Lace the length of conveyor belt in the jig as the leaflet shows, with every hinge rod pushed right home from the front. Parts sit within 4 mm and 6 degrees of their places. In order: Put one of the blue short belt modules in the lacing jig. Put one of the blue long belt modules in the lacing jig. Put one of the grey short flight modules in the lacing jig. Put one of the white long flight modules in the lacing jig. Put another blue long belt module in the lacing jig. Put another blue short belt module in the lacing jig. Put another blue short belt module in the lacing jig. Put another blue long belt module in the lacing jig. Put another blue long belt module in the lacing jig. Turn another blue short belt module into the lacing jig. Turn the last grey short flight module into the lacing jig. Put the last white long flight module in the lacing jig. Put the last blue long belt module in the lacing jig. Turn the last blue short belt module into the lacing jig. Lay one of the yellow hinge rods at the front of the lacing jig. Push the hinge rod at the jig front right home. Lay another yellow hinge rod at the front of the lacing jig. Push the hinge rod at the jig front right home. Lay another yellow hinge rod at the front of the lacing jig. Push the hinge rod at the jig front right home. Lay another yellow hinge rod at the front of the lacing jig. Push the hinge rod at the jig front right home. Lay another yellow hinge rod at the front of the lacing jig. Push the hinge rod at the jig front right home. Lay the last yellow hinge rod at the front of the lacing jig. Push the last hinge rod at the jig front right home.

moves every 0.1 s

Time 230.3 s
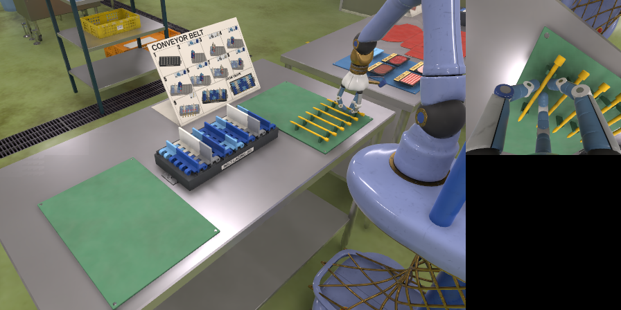C539 R611672541502600502426503433015t500485646i514508646m486508646e623553487

Rt500504500i496498500m504498500
Rt500502500i496498500m504498500
Rt500499500i496497500m504497500
Ri501500500m505497500
Rm505497500
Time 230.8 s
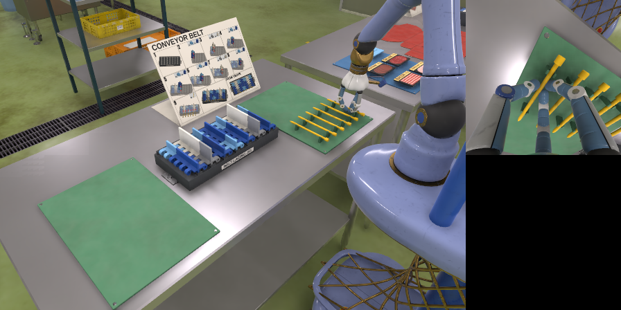C539 R611672541502600502426503433009t500485647i510506647m491505647e623553487

Rt500502499i498499499m501499499
Rt500510495i487493493m510493492
Rt500518491i478487486m519488485
R500499500t500523487i475485481m524484480
R500494500i478486482
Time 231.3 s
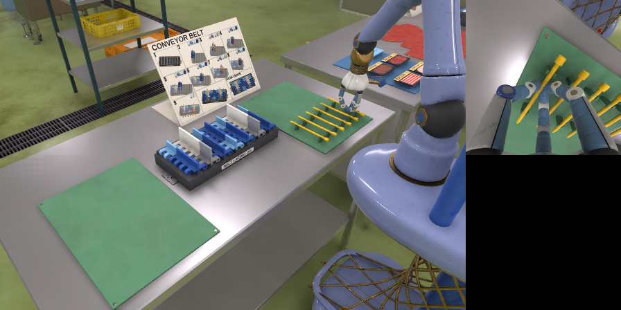C539 R611672541502600502426503433001t500487646i505504644m494504645e623553487

R500489500i477486481m524485480
R499484499t500520488
R497482497
R490485489
R483491480
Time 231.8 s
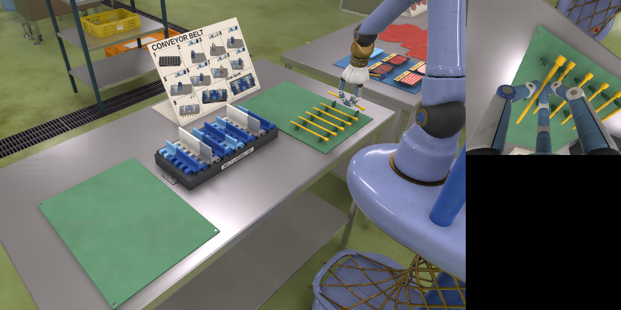C539 R608664538502600503426503433001t500487646i505504644m495504645e624549481

R478496474
R474499470
R471500468
R470500466
R469500465
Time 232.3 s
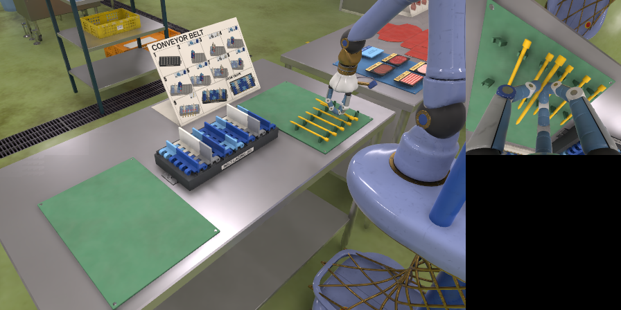C539 R594664521502600503425503433001t500487646i505504644m495504645e619546472

R468500465
R469500465
R470500465
R469500465
R469500466
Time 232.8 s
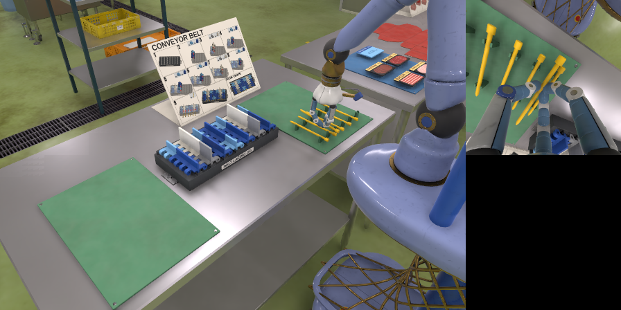C539 R577664501502600503426504433001t500487646i505504644m495504645e615544465

R469500466
R470500466
R469500466
R468500467
R467501467
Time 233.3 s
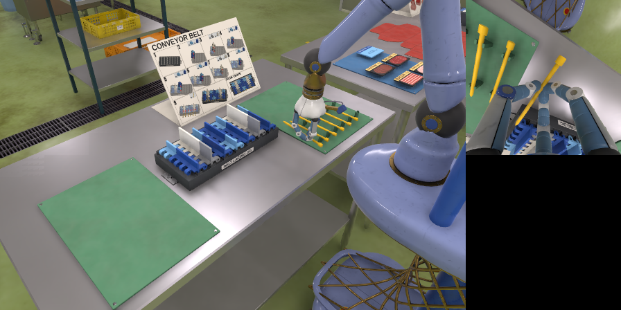C539 R560664483502600503425504433001t500487646i505504644m495504645e608545461

R466501468
R466501469i478486482
R466501469
R466501469
R466501469
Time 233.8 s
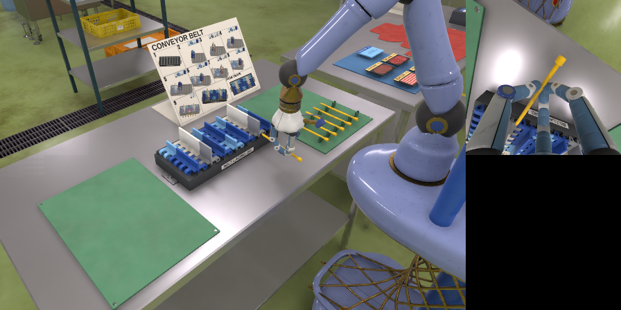C539 R541664465502600503425504433001t500487646i505504644m495504645e596549460

R466501469
R466501468
R466500468
R467500469
R467500469e477514487
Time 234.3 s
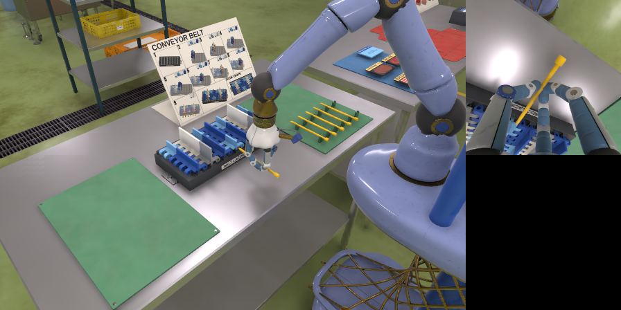C539 R522665448502600503425504433001t500487646i505504644m495503645e582556456

R468500470
R471501472
R474501476
R478502480
R481504483
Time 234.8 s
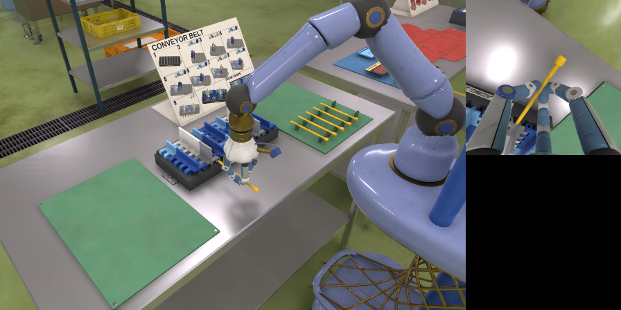C539 R508666434502600503426504433001t500487646i505504644m495503645e571564450

R484504486
R488503489
R492502493
R495501496
hold
